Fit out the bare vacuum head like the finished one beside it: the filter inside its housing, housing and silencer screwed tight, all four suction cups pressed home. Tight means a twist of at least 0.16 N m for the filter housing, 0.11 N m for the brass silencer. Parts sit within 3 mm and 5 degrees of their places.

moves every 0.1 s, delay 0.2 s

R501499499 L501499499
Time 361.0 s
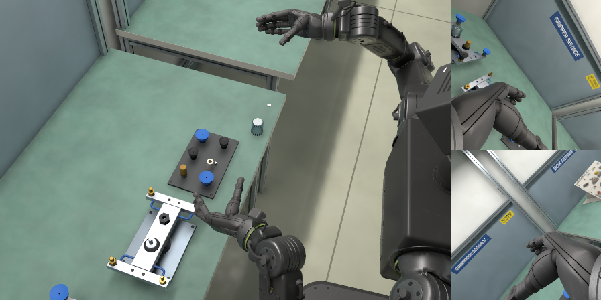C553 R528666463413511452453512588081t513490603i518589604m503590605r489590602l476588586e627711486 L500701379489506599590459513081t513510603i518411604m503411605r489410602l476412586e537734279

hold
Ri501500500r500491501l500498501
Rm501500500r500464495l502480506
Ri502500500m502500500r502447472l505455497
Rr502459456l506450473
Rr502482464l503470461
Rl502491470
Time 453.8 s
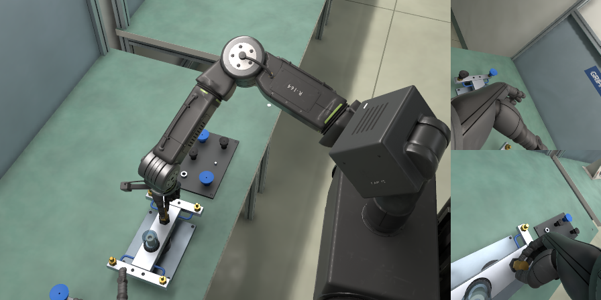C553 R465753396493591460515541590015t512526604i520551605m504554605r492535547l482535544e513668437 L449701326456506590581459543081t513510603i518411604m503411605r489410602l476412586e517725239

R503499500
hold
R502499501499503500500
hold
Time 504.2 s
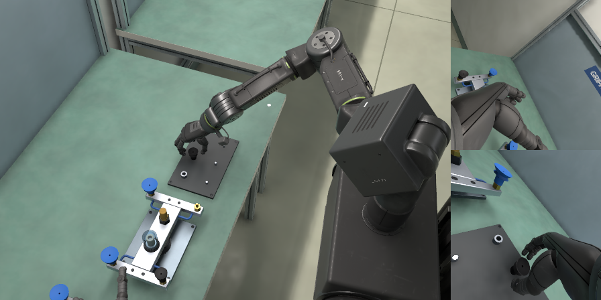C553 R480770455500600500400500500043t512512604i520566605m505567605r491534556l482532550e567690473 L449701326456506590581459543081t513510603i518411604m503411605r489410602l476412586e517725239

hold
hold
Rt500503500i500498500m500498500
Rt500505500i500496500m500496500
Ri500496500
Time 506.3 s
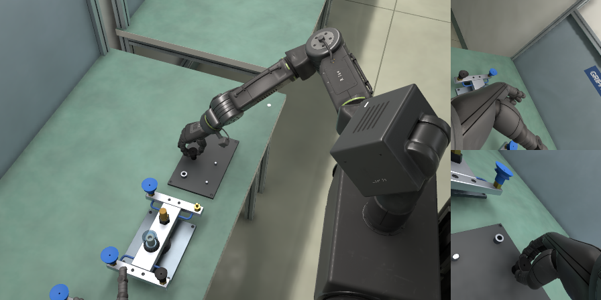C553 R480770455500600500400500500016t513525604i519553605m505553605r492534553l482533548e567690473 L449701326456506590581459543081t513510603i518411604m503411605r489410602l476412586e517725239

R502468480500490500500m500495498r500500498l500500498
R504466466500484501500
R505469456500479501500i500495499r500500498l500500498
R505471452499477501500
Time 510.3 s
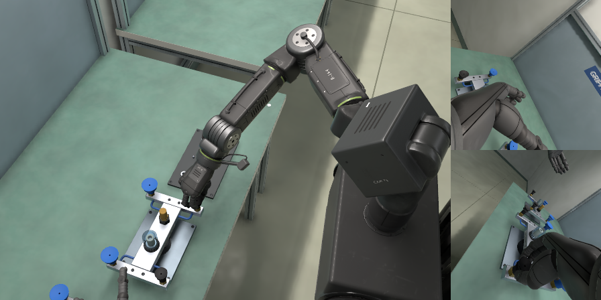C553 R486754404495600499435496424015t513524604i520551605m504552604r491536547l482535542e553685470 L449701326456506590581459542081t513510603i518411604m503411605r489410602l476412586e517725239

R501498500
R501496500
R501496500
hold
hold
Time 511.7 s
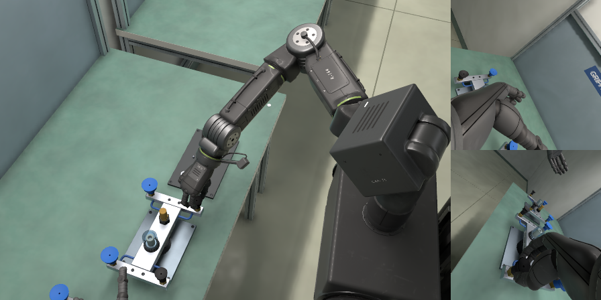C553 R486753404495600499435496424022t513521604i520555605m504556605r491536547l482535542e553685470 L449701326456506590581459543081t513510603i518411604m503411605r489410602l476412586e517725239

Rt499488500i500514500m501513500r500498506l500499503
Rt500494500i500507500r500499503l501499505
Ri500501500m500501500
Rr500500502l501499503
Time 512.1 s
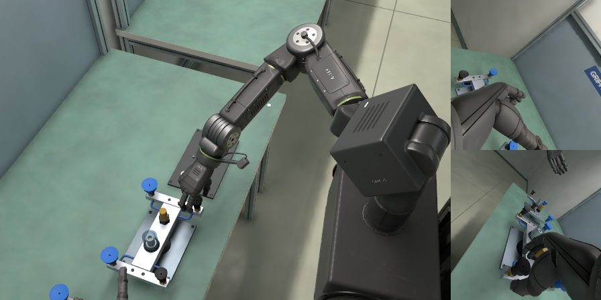C553 R486753404495600499435496424051t513508604i520571605m505571605r491534552l482533546e553685470 L449701326456506590581459543081t513510603i518411604m503411605r489410602l476412586e517725239

R501493501499501499500l500500501
R501482502498503498500l500500501
R501472509494510494500r500500502
R501465519487521488500
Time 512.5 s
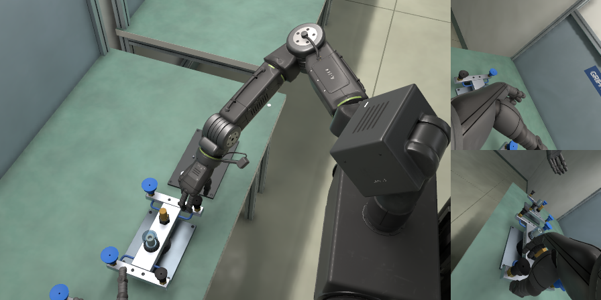C553 R486751404496600499435496424051t513508604i520571605m505571605r491534554l482533549e554684470 L449701326456506590581459543081t513510603i518411604m503411605r489410602l476412586e517725239

R502464528480530483500
R502465533475535481500
R503468535471536483500
R503469536469537486500
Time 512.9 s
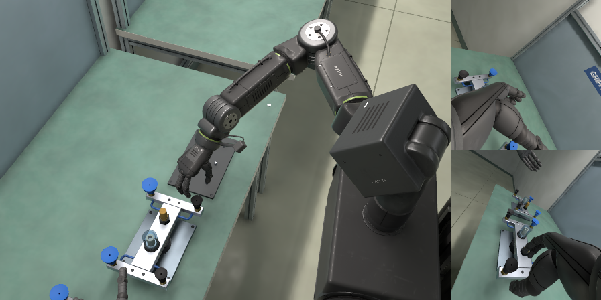C553 R486741411509598481416497445050t513508604i520571605m505571605r491534555l482533550e562683472 L449701326456506590581459542081t513510603i518411604m503411605r489410602l476412586e517725239

R504471536468537489500
R505472536467537492500
R506474534469535495500
R506478530471532498500
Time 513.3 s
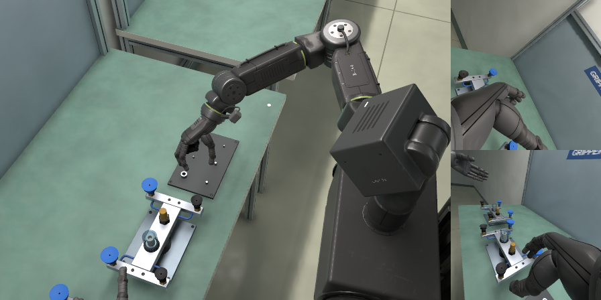C553 R487731421507583445401498484050t513508604i520571605m505571605r491534555l482533550e576684474 L449701326456506590581459542081t513510603i518411604m503411605r489410602l476412586e517725239

R505483523478525500500
R504490513486516501500
R502495506
hold
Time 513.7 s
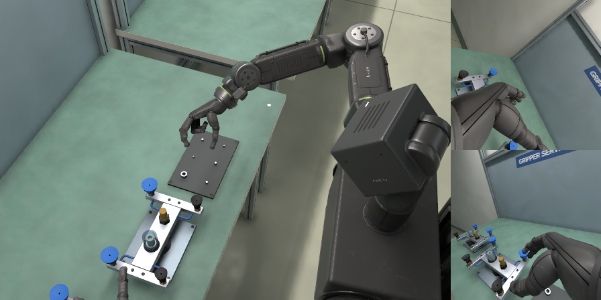C553 R488724429489566425401500514050t513508604i520571605m505571605r491534555l482533550e588686473 L449701326456506590581459542081t513510603i518411604m503411605r489410602l476412586e517725239

hold
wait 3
R501499499
R501499498
hold
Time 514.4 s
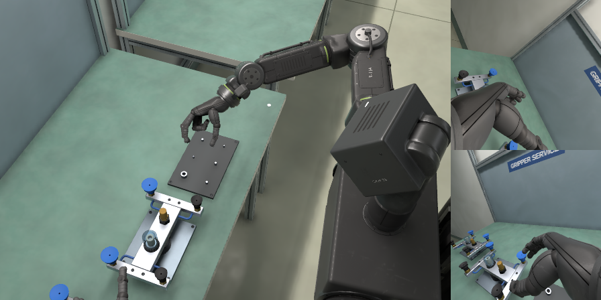C553 R488724429487564424401500517050t513508604i520571605m505571605r491534555l482533550e589686472 L449701326456506590581459543081t513510603i518411604m503411605r489410602l476412586e517725239

hold
hold
hold
hold
hold
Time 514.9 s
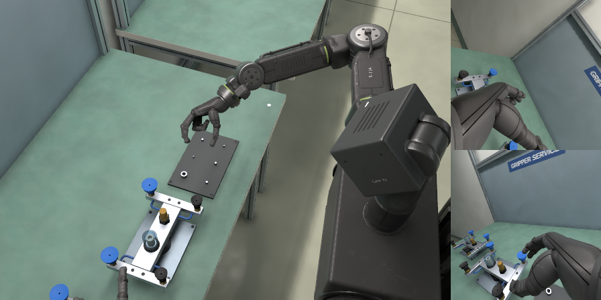C553 R488724429487564424401500517050t513508604i520571605m505571605r491534555l482533550e589686472 L449701326456506590581459543081t513510603i518411604m503411605r489410602l476412586e517725239

hold
hold
hold
hold
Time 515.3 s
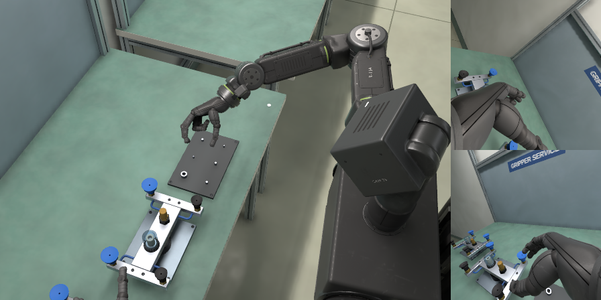C553 R488724429487564424401500517050t513508604i520571605m505571605r491534555l482533550e589686472 L449701326456506590581459543081t513510603i518411604m503411605r489410602l476412586e517725239

done
